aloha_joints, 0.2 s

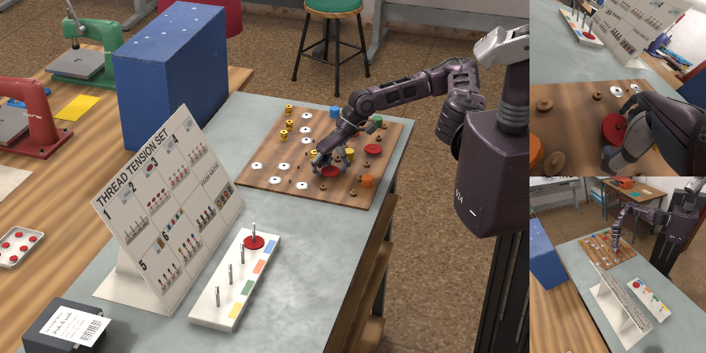R joints 101 123 -115 121 91 -43 -4, 279 -416 15, 1 21 -98, 100 0 1, 39, tips 13 4 96, 13 74 97, 6 37 62, -9 34 55, -18 32 50. Torso joints 609. Base. Camera 834 1130 1127, -19 -80 -57, -97 25 -2
[1.763, 2.155, -2.003, 2.106, 1.588, -0.748, -0.064, 0.48, 0.013, 0.004, 0.096, 0.013, 0.074, 0.097, 0.006, 0.037, 0.062, -0.009, 0.034, 0.055, -0.018, 0.032, 0.050, 0.609, 0.000, 0.000, 0.000]

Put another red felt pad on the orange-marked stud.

[1.771, 2.155, -2.020, 2.102, 1.580, -0.740, -0.066, 0.48, 0.013, 0.004, 0.096, 0.013, 0.074, 0.097, 0.006, 0.037, 0.062, -0.009, 0.034, 0.055, -0.018, 0.032, 0.050, 0.609, 0.000, 0.000, 0.000]
